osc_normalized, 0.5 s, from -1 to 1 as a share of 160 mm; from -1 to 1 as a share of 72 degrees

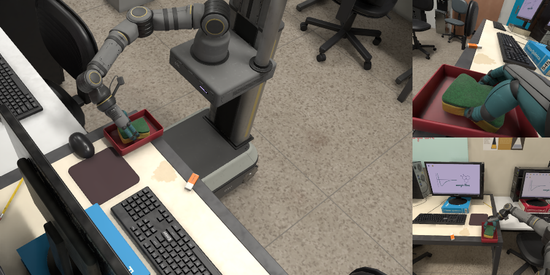R 485 118 28, -47 18 -87, 26 96 5, 41, tips 13 11 105, 18 65 105, 4 66 105. Camera 1035 928 1218, -48 -42 -77, -76 64 12

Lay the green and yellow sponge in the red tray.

[0.000, 0.000, 0.000, 0.000, 0.000, 0.000, -0.82, -0.003, -0.133, -0.001, -0.005, 0.122, -0.001, 0.000, 0.109, -0.002]
